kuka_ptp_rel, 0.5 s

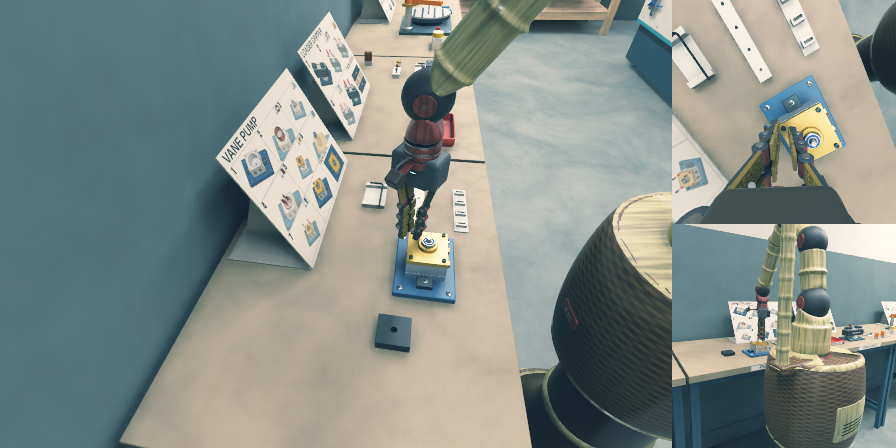R joints 11 9 37 100 0 34 111, 516 -92 82, 0 0 -100, -85 53 0, 13. Torso joints 280. Camera 585 487 613, 11 -73 -67, -99 -11 -4

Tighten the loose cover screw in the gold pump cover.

PTP_REL {A1 -0.09, A2 0.05, A3 -0.39, A4 0.51, A5 -0.29, A6 -0.49, A7 0.32}
GRIP(0.0)
